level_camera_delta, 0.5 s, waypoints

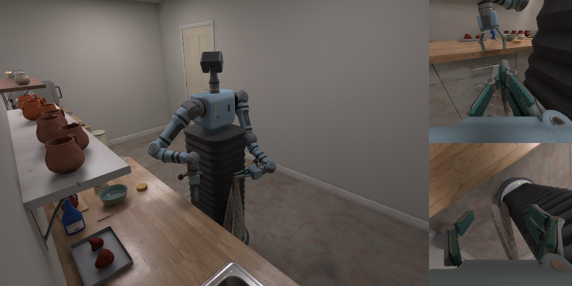R -137 748 1077, -2 99 16, -20 -16 97, 102. L 111 729 1198, -94 7 -32, -32 0 95, 2. Camera 1678, -2 39 92, 100 4 0

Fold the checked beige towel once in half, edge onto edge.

R520465485498542505493 L530420480499501502499
